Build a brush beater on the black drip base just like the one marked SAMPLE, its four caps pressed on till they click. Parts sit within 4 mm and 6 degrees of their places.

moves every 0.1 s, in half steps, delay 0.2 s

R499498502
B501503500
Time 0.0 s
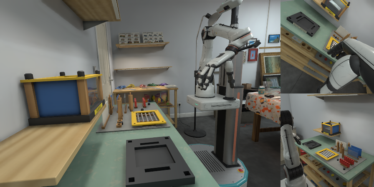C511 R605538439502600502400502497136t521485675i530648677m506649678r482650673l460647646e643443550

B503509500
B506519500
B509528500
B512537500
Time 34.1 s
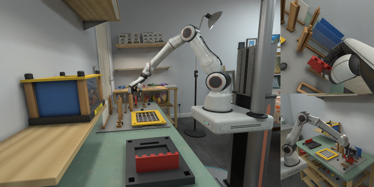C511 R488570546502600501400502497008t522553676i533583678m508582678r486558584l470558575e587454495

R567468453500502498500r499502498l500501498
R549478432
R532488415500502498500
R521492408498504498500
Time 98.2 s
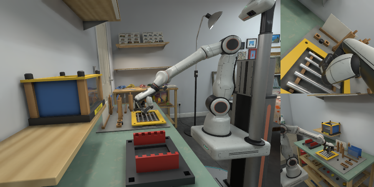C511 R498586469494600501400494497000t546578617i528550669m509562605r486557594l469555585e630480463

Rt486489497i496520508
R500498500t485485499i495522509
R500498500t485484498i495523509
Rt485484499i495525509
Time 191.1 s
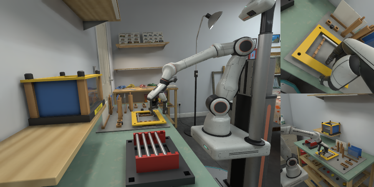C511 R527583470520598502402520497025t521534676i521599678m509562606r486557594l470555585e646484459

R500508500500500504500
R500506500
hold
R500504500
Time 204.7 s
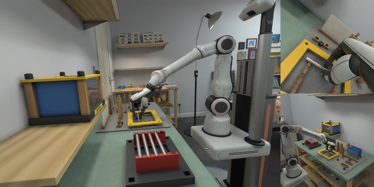C511 R492586468497600501400497498000t522552676i523580677m509563597r486558586l470557577e623480464

Rm500500496r499501496l500501497
Rm500500496
Rm500501496r499502498l500501498
R502494500
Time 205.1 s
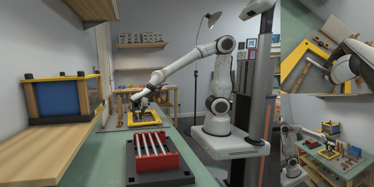C511 R492586467497600501400497498000t522552676i523580677m510563591r486559581l470558574e623480464

R502482500
R502466498r500502499
R503452492
R506444477500498500500
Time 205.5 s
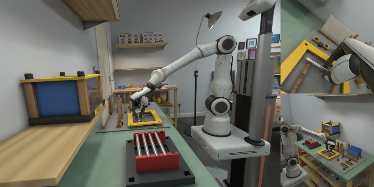C511 R492582467496600501400497498000t522552676i523580677m510564589r486561580l469559572e625480464

R509442457
R512450443
R515458433498500502500
R517466427498498504500
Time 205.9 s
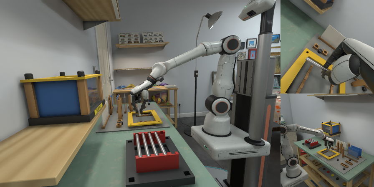C511 R494572461496600501400496497000t522552676i523580677m510564589r486561580l469559572e630480464

R516474423498498506500
R516476423498500506500
R518480422498500506500
R520484420498498506500
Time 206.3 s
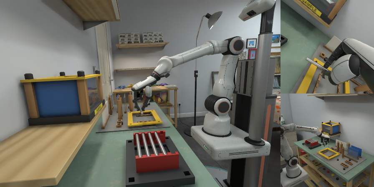C511 R497564442492600501400492497000t522552676i523580677m510564589r486561580l469559572e638482467

R520492420496498506500
R520494420496498506500
R522498422496498506500
R524500422496500506500
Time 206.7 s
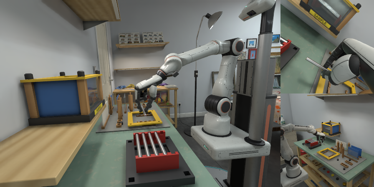C511 R501562425486599501401486496000t522552676i523580677m510564589r486561580l469559572e640482473

R526502422499500508500
R528502422499498508500
R530502424497498508500
R531502426497498508500
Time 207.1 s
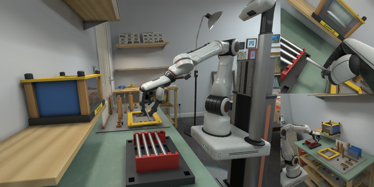C511 R506562407480598501402480496000t522552676i523580677m510564589r486561580l469559572e637482477

R533504425497498510500
R532502423497498510500
R530502424499500508500
R528502424498500506500
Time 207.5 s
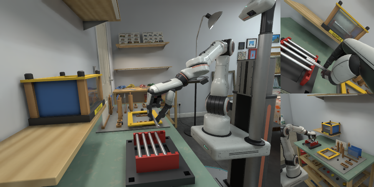C511 R512562393473596499404473496000t522552676i523580677m510564589r486561580l469559572e633482479

R524504424498498506500
R521510428498498506500
R514522443498498504500
R511530461498498502500
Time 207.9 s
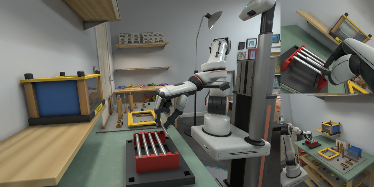C511 R518563374466594499406466496000t522552676i523580677m510564589r486561580l469559572e623480472

R506526475
R505518486
R502508494
Rt501510497
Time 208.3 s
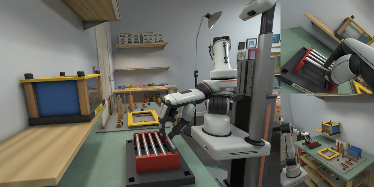C511 R519568367465594499407465496000t522552676i523580677m510564589r486561580l469559572e619480466

hold
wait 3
R500498504
R498498504
hold
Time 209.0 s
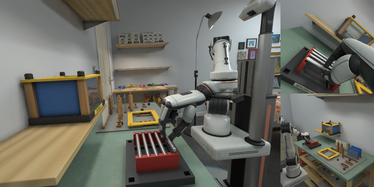C511 R520569366465594498406465495000t522552676i523580677m510564589r486561580l469559572e619479465

hold
hold
R502502504500502504500
R502508504501504508500
R502510502
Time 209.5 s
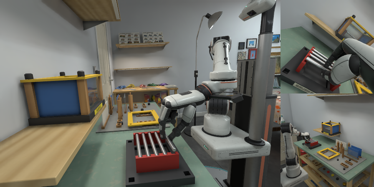C511 R519569367465594498407465495000t522552676i523580677m510564589r486561580l469559572e619479465

hold
R500502504
R500502504
R500504502
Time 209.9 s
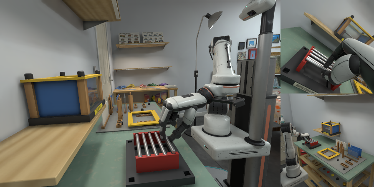C511 R519570367462592499408462497000t522552676i523580677m510564589r486561580l469559572e618479464

hold
R500502502
R500502504
R500502504
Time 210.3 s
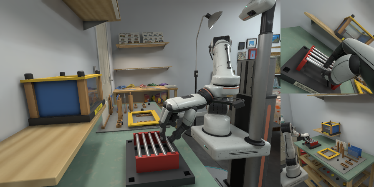C511 R519571367462592499408462497000t522552676i523580677m510564589r486561580l469559572e618480464

R500502502
hold
hold
hold
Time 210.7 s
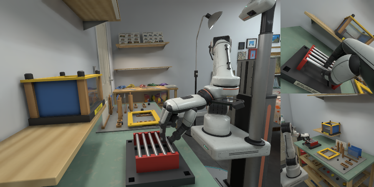C511 R519572367462592499408462497000t522552676i523580677m510564589r486561580l469559572e618480463

Rt501505499i501496499
Rt499500500i500499500
Rt500499500i500501500
Rt500499500i500501500
hold
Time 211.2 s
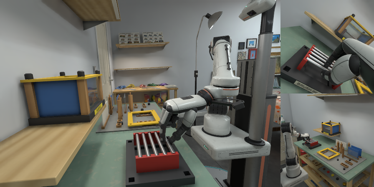C511 R519572367462592499408462497000t521551676i523581678m510564589r486561580l469559572e618480463

hold
hold
hold
R504488504
R508476503
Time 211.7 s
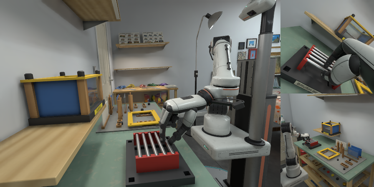C511 R519572367462592499408462497001t521550676i523581678m510564589r486561580l469559572e618480463

R504460506500500496500t500499500i499502500m500500503r500499502l500499502
R497452508499502490500i499503500m500496506r500500505l501496504
R486444521501502482500t500498500m499500507r500499506l501498507
R480444532502500474500m499500505r500499504l501499505
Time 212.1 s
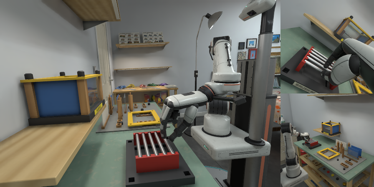C511 R520566368464593499407464497002t521550676i523583678m510563591r486561581l469558574e620480467

R475450544502500474500i500501500m499500510r500496506l500500503
R474462552500500478500r500497505l500500502
R474476552501500482500m500499505r500498505l500500502
R477484546501500488500m500501502r500500503l501500502
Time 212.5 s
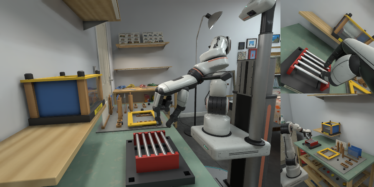C511 R517556375481598500402481497004t521548676i522585678m509561602r486558589l469556580e623480471

R485492535501500492500r500500503l501500502
R490496525502500496500l501500503
hold
R500500504500502500500
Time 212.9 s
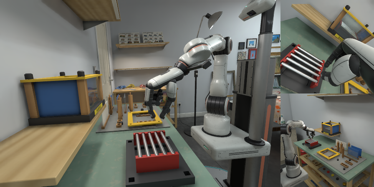C511 R513554384490600500401490497004t521548676i522585678m509562605r486557593l470556583e625480471

hold
R500500502500500500500
hold
hold
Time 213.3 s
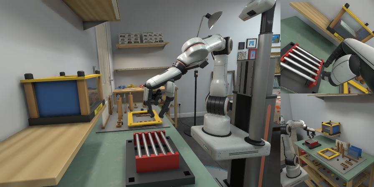C511 R513554384490600501400490497004t521548676i522585678m509562605r486557594l470556584e625480471

hold
Rt500493502i500510502m500500505
Rt499474504i501523504m499502527
Rt500454502i503541503m497530558
Rt500450497i508540500m499575562
Rt501466496i508533496m501572538
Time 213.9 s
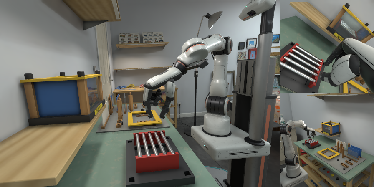C511 R513554384490600501400490497020t521538679i523597680m509561616r486557594l470556584e625480471

Rt500482496i507521495m503544509
Rm502521500
hold
Rt500502501i501500501m501500500
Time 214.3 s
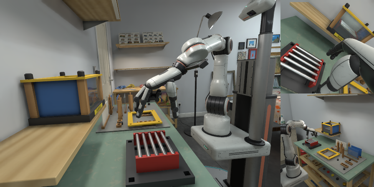C511 R513554384490600501400490497132t521487676i532644678m508638678r486557594l470556584e625480471

R497496510t500510501i500490501m500489499
R494492525500500498500t500516501i500485501m500489500
R487486543500498496500t500513500i500488500m500488500
R480480560502498494500t500511500i500490500m500488500
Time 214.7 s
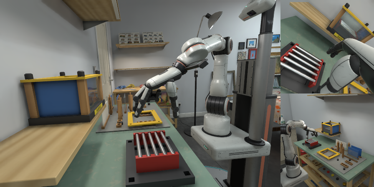C511 R512553386491600501400491497126t521493677i533640679m509639678r486557594l470556584e625480472

R475476574502496494500t500512500i500488500m500488500
R474474582502496494500t500514500i500489500m500488500
R472474586500494494500t500512500i500489500m500488500
R472476586502494494500t500510500i500489500m500488500
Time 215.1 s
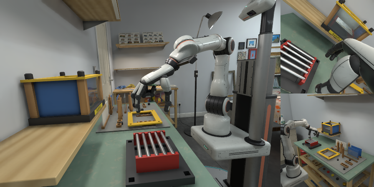C511 R509550397495600501400495495098t521507677i533627678m509626678r486557594l470556584e629480473

R472478588502494496500t500510500i500489500m500488500
R475482592502494496500t500509500i500488500m500488500
R477484592502492498500t500509500i500488500m500495500
R477488590502492498500t500508500i500494500m500495500
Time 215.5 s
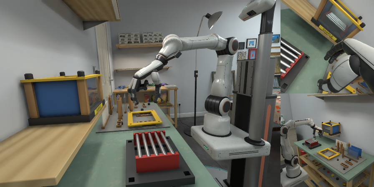C511 R503545418500600501401500489064t521524677i533610678m509608678r486557594l470556584e633481470

R479490590502492500500t500502500i500497500
R481492592502490500500t500498500m500499500
R483492590502488500500t501503499i500496499m500498499r500500499l500500499
R481494592502486500500t500503500i500499500m500499500r500500499l500499500
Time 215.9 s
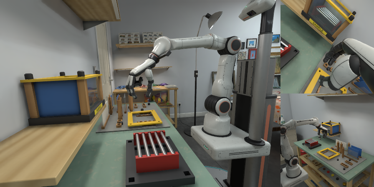C511 R499543435501600501401501483048t521531677i533601678m509602678r486557594l470556584e633481467

R481496592502486500500t500504500i500498500m500498500
R483496592502484500500t500507499i500497499m500496499r500501496l500501497
R485496589502484502500t500499500i500501500m500500501r500500501l500500501
R485498591502484500500m500501500r500500502
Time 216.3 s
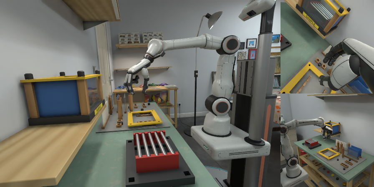C511 R494541457501600501404502472044t521534676i533598678m509600678r486557593l470555584e626480464

R485498591502482500500t500496501m500502501
R481498594500482500500m500501500
R481498592500484500500
R481500592502486498500
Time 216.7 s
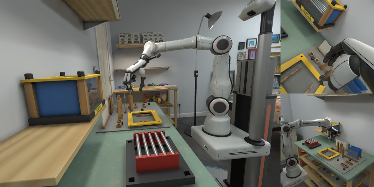C511 R491540477500600502409501459046t521533677i533600678m509600678r486557594l470555585e614480467

R478500588502486498500
R475502590502488500500
R472506588502488500500
R472508586500488500500
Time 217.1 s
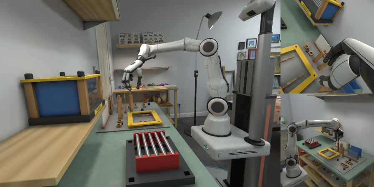C511 R487540497500600502414501448046t521532677i533600678m509600678r486557594l470555585e600482476

R477522568500492500500
R487538539502496500500
R495542514
R500536502502500500500
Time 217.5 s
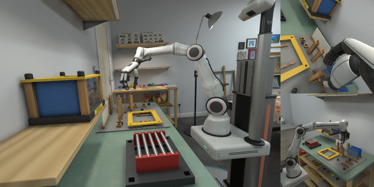C511 R482544514500600501418501442046t521532677i533600678m509600678r486557594l470555585e589487485

R502522498
R502508498
hold
hold
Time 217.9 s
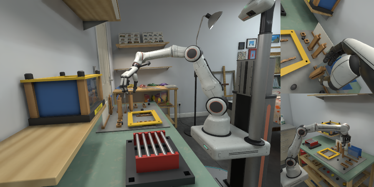C511 R481551515501600502419502442046t521532677i533600678m509600678r486557594l470555585e588487486

hold
hold
R504498498
R504498496
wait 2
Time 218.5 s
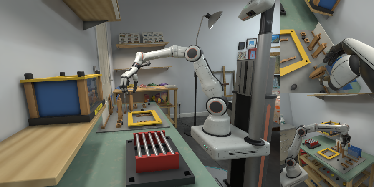C511 R481551515500600502419502442046t521532677i533600678m509600678r486557594l470555585e589487485

hold
Rt500505500i500495500m500495500
R500502500t500507499i500497500m500497499r500500499l501501499
R500506500t500502500m500498500
R498508500500500498500t500503499i500498499m500498499
R498506500t500499500i500499500m500500501
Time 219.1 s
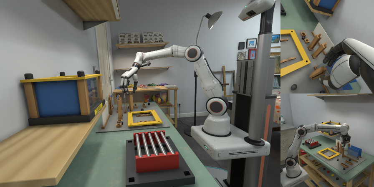C511 R481552515500600502419502442038t521538676i533596678m509597677r486557594l470556585e589487485

R500508500t500502500i500499500m500499500
R502510498t501508498i500496499m500497499r500500497l500500498
R502510498t500500501i500499500m500499500r500500501l500499500
R502510500i500501501
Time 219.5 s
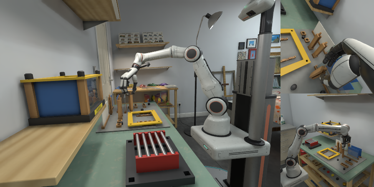C511 R481554515501600502419502442035t522539676i533595678m509596678r486557593l470556584e588488486

R502510500
R502510500t500499500l500500501
R502510498
R502510498
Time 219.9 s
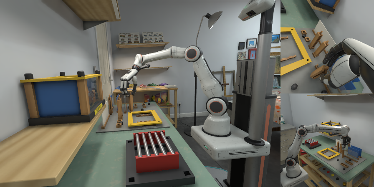C511 R481556515501600502419502442036t521538677i533595678m509595678r486557594l470555584e588488486

R502508500
R502508500
R502508500
R502506498
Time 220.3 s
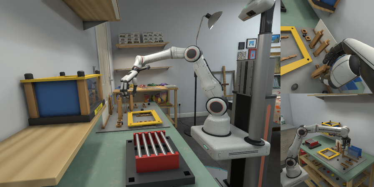C511 R481559515501600502419502442035t521538677i533595678m509595678r486557594l470555585e588488486

hold
hold
hold
R502498500t500502500i500497500m500498500
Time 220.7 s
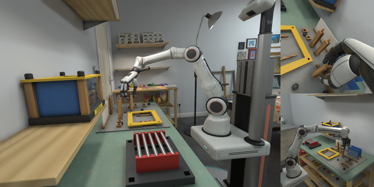C511 R481560514501600502419502442035t521538677i533595678m509595678r486557594l470555585e588488486

Rt500506500i500494500m500495500
Ri500494500
Rt500505500i500494500m500495500
Rt500504500i500494500m500495500
Rt500504500i500493500m500495500
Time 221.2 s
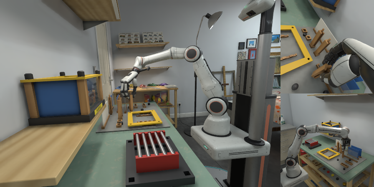C511 R481560515501600502419502442025t522544677i533589678m509590678r486557594l470555585e588488486

Rt500502499i500497499m500499499
Rt501513496i499494497m499496497r500500497l500501498
Rt502523493i498491496m499491496r500500496l501500496
Rt502521493i498490496r500500496l501501496
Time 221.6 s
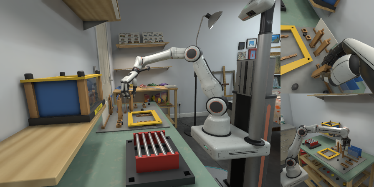C511 R481560515501600502419502442020t521545677i534584678m509587678r486557594l470555585e588488486

Ri498489497m500490497r500500496l501501496
Rt502517495i498489497m500491497r500500496l501501496
R504484500t502514496i499491497m500492497r500500496
R504468498i498490496m500495498r500501496l500501497
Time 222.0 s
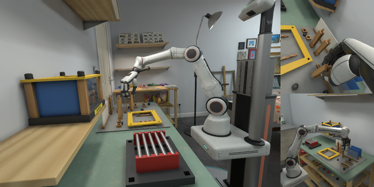C511 R481560515501600502419502442015t521549676i533584678m509586677r486557589l470556580e588488486

R509450489500504500500i498489496m500499499r500501496l500501497
R516440475500508500500t503514496i498487496m500497499r499501496l500501497
R520440450500512500500t503516495r499501497l500501497
R521454428502516500500t504518494i497485495m500495498r499501497
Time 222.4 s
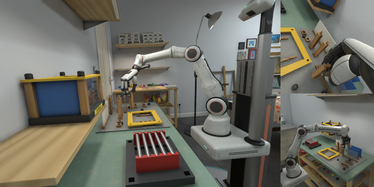C511 R481554514501600502418502443011t520550675i534585678m509582676r486558584l470558576e589487485

R516468413502516500500t505520493i496484494m500495498r500502498l500501498
R511476409500516500500t505521493i496483494l500501499
R509484407500514500500t505521493i496482494r500502499
R511486405500512500500r499502499
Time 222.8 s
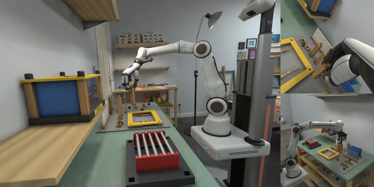C511 R485544497502600503411503454009t520551675i535584678m509580675r486559580l469559572e602481473

R511486405498512502500
R509488409498512502500
R509490407500510500500
R509492405500510500500t507521493i496481493m500496499
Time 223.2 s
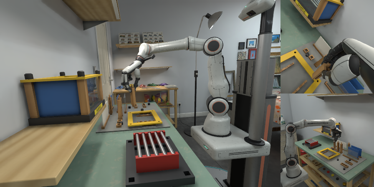C511 R486541477502600503407503463009t520552675i535584679m509580675r485561579l469560572e613480467

R509494407498510502500
R507494409498510502500
R507494407498510500500
R507494405498512500500
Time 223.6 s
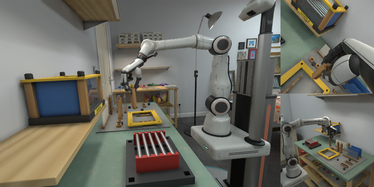C511 R487540456502600503404503471009t520552675i535584679m509580676r485561579l469560572e620479465

R507496405498512500500i495480492m500498499
R505496407500510502500
R505498407500510502500
R505496407498512500500
